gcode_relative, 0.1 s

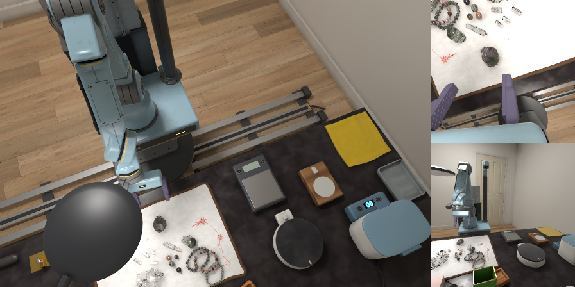R 460 -68 110, 54 -9 -83, -17 -99 0, 72. Camera 746 44 970, -39 17 -91, 39 92 0

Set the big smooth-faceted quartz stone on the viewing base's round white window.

G91 G1 X1.5 Y-0.8 Z-2.4 A-0.1 B-0.1 C1.0 S72.0
